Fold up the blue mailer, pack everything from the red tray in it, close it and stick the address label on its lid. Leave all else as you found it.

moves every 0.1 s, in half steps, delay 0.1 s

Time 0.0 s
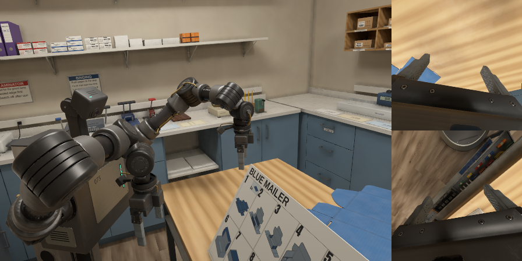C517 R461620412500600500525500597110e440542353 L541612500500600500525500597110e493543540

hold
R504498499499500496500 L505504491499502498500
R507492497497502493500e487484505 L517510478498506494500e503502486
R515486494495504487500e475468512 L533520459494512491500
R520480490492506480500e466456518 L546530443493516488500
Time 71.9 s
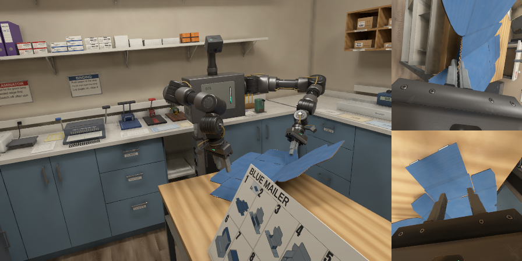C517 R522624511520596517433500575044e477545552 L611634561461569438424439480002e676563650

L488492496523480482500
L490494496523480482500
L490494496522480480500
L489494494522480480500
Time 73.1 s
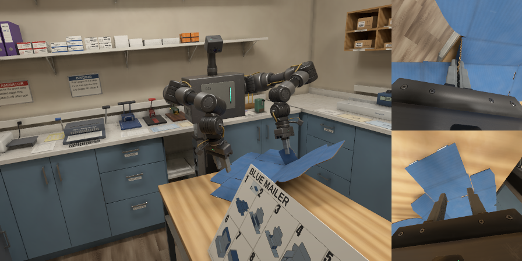C517 R522624511520596517433500575044e477545552 L606631558512595470430487430002e644540611

L491502493523480482500e410478452
L491502493521480483500e402476455
L492500490520480481500e397480460
L491500489520480481500e393490464
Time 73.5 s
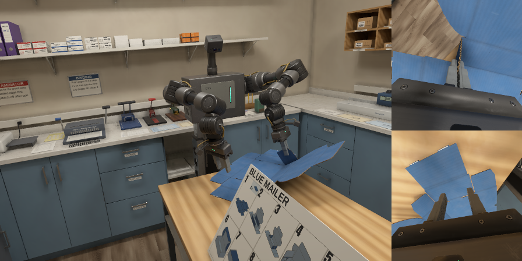C517 R522624511520596517433500575044e477545552 L604632556526596487440506420002e627536601

L491500489522478480500
L492500490523478482500e393514470
L494502491521480483500
L496502491516484485500e410524480
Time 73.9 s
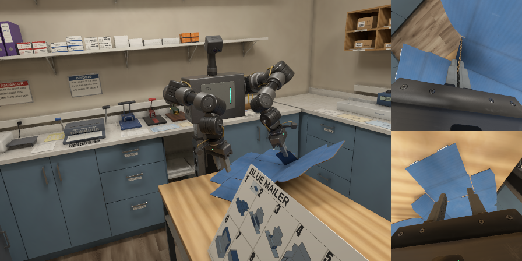C517 R522623510520596517433500575044e477545552 L602632554538592506454525415002e606536595

L497502493511488489500
L499500496506494493500
hold
hold
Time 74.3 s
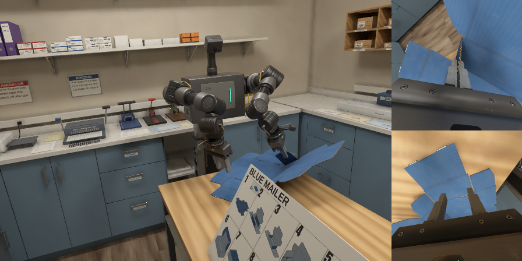C517 R522624510520596517433500575044e477545552 L602632553543589515462534414002e593541592

hold
hold
hold
hold
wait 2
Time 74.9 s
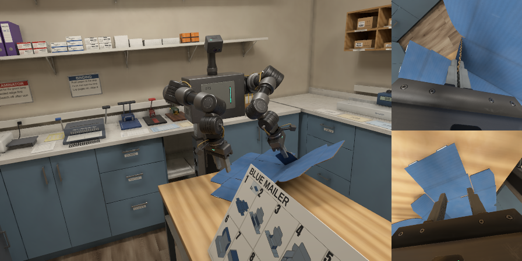C517 R522624511520596517433500575044e477545552 L602632553544589515461534414002e593541592

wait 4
L504498499498504501500
L506498498495510504500
L509496496490518508500
L509496496487522512500
L511496496488524513500
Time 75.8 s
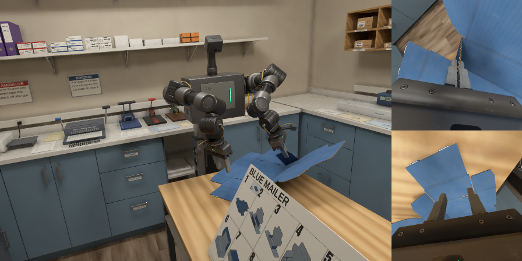C517 R522624510520596518433500575044e477545552 L603632552542590510456530416002e597538593

L511498496488524513500
L511498496488526513500
L511498496486526514500
L511498496486526514500
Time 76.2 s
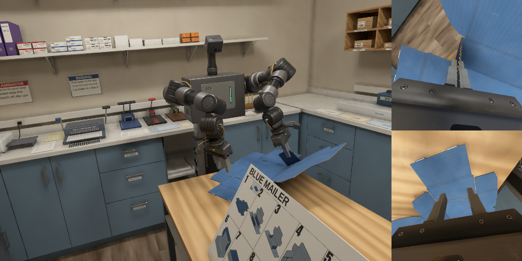C517 R522624511520596517433500575044e477545552 L605631551534594495440518422002e610533596

L513498495486524514500e578502527
L512498493488524513500
L514500492489524515500
L512502493489526515500e574512533
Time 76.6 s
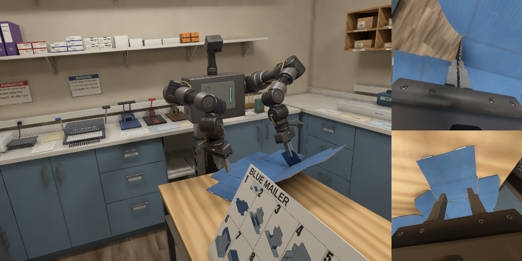C517 R522623511520596517433500575044e477545552 L607631550524595481426505432002e624532602

L512500493489526515500e580524537
L514500492489526515500
L516498491489524515500
L516500491489524515500
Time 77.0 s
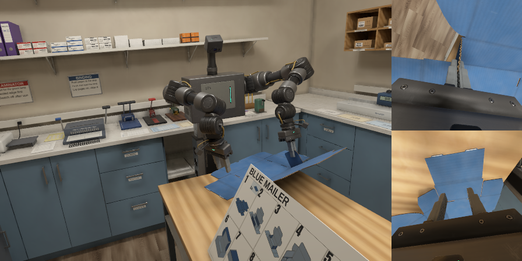C517 R522624511520596517433500575044e477545552 L610631548510595472416493446002e638535608

L513502490489524515500
L513502490490526517500
L513502490490526517500
L515502490490526517500
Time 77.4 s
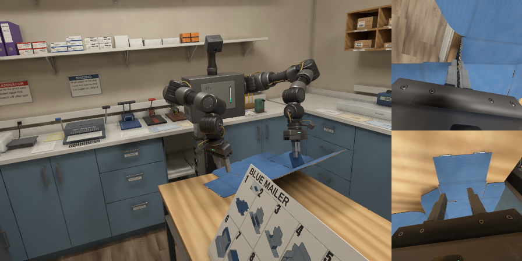C517 R522624511520596517433500575044e477545552 L612632546494593464410480462002e649539616

L512502487490524517500
L511500485492524516500
L509502485492524516500
L509502485490526517500
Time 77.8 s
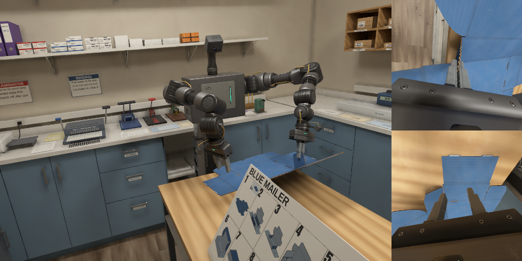C517 R522623511520596517433500575044e477545552 L615632544477589461408468480002e656543621

L510502487490524517500
L509502490493520516500
L507500491496514510540
L502500495496508506540
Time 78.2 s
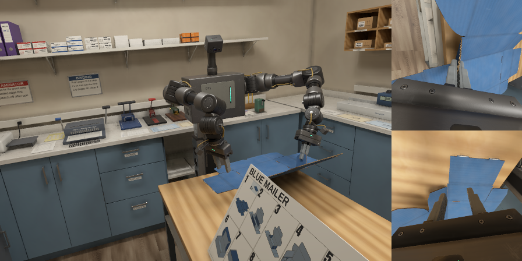C517 R522624511520596517433500575044e477545552 L617633541462584461410457496002e660548624

L501498497499502503540
L498498501500500500540
L500498500500500500528
hold
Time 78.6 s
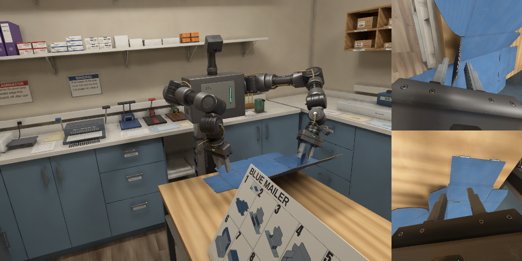C517 R522624511520596517433500575044e477545552 L617632541458582462411455500042e660550624

hold
hold
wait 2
R504502505500502500500 L505490507
R511504511500504500505 L511478511500500500495
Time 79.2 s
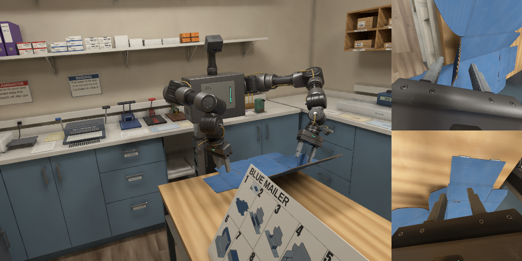C517 R522624511520596517433500575044e477545552 L617632541458582462411455500056e660550624

R518508519500508500500 L521460520
R525510524500510500504 L522454528500500500490
R528512527500510500500 L506462536501498504500e521472535
R528512527500510500500e489498500 L484482545504494505495
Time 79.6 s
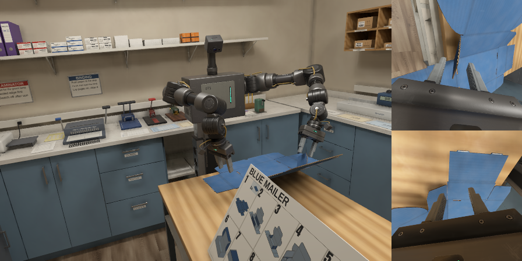C517 R525625513520597516437500578049e474546552 L620626544458582461411455500046e663546629

R528512526500512500500 L466498548505492507500
R525512524500512500500 L455508548503492507495
R526512526500512500505 L452510547504494509500
R528512526500510500504 L449514549506494509495
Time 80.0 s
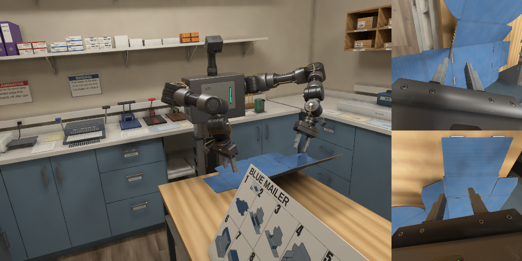C517 R531627518521597515443500582048e472546551 L615624553457581461413451495036e667545635

R529512525500510500500 L450514548506492509500
R529512525500510500500 L449516549504492509495e508510510
R528512526500510500500 L450514548503492507500
R527510524500512500500 L449512549503492507495
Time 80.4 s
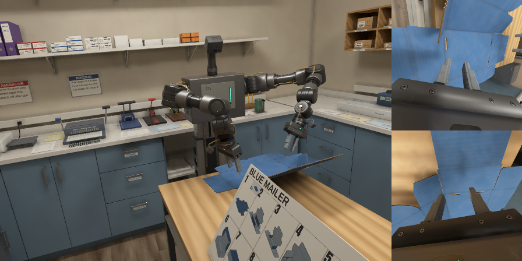C517 R536630523522597513449500586052e473548551 L606627562454580461416446489026e669547638

R527510524500512500500 L447512550504492509500
R527510524500512500504 L447512550504492509495
R528512526500510500500 L449512551506492509500
R530512527499510498500 L452516552506492509495
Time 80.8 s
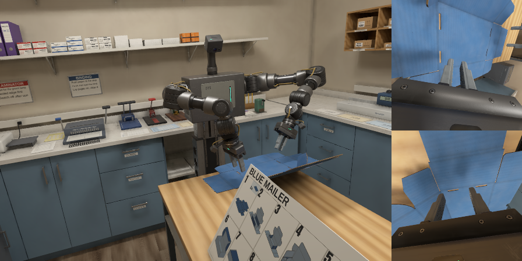C517 R541632528523597511456500590052e474551551 L595630571452578460420442484016e670550639

R531512522499508498500 L453514549504494509500e499516496
R532512520502506499500 L453514549503494507497
R533514513 L451512550503492507500
R534516510 L451514550506492509495
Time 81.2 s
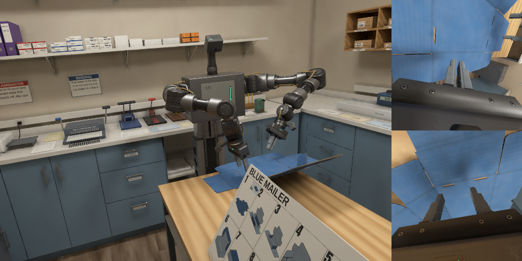C517 R547634532524597510461500592056e476553551 L586632581450577460424439478005e670553638

R533516508 L450514548504492509500
R535516507 L452516545503492507500
R535516507 L456528541499492507500
R536516509 L461538533492492507500
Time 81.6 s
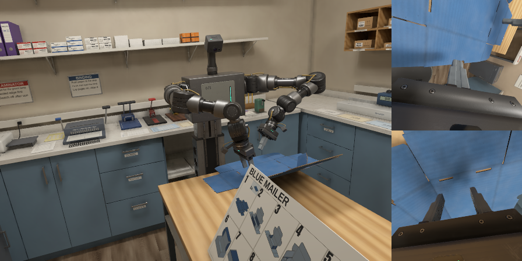C517 R554638534524597511461499592056e483556552 L577635590448575459429435472000e669559636

R533516508 L464546528488490507500e497592508
R531518507 L466550522486490508500
R521526504 L473552507483488507500
R510534503 L483554490483486505500
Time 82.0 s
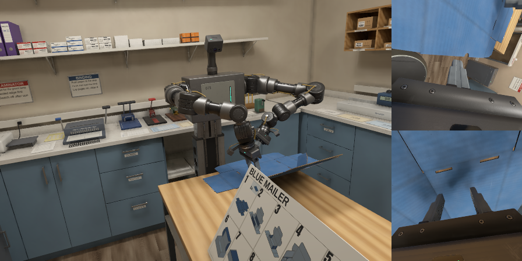C517 R561641536524597511461499592056e490558554 L569644596447569451434430472000e668575636

R503532501 L492548480484486504500
R498524501 L497536477488490503500
R498514501 L500518485492494501500
L501506491
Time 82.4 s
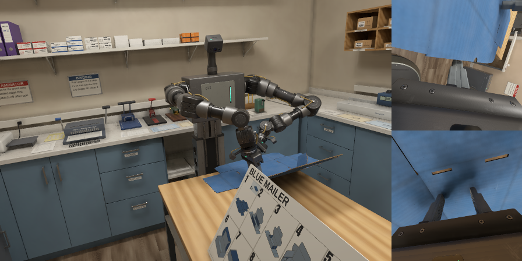C517 R562646536524596510461500592056e492562554 L567653593450563441438426474000e666594644

hold
hold
hold
hold
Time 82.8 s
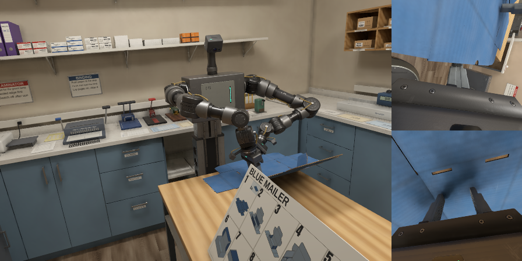C517 R562646536524596510461500592056e492562554 L567654592451562439438426474000e666596645

L501496493
L504492488
L505478485
L505464485e505460476
L505456485
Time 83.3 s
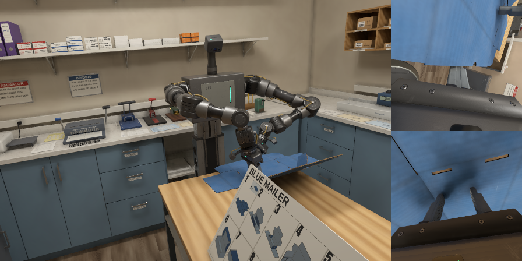C517 R562646536524596510461500592056e492562554 L567652591450562439438426474000e666594644

L505454481
L507454475
L508454471
L509458468502500499500
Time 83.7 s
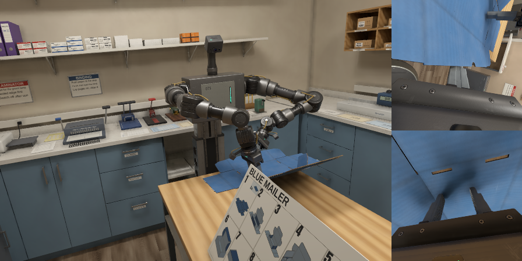C517 R562646536524597510461500592055e492562554 L569644589450562439438426474000e667585640

L510462466503500497500
L511466463504502494500
L511468463507502491500e482414455
L512472461508502488500
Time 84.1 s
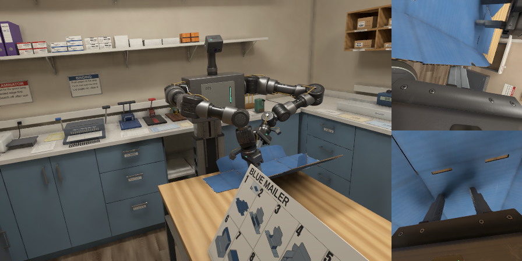C517 R562646536524597510461500592055e492562554 L571636584451564441437427474000e667573635

L511476459509504485500
L512482456511504485500
L516486455513504484500
L517492452512504482500
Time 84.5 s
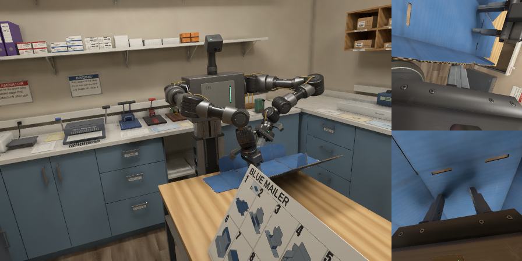C517 R562646536524597510461500592055e492562554 L573632577455572446430435471000e662558626

L519498451512504482500
L519506451514504481500
L518510454515504483500e457460463
L517512461513502484500
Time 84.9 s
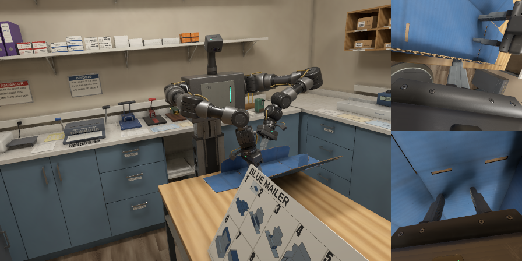C517 R562646536524596510462500592055e492562554 L576631569462581454422446468000e656548620

L513510469510502487500
hold
L504502490
hold
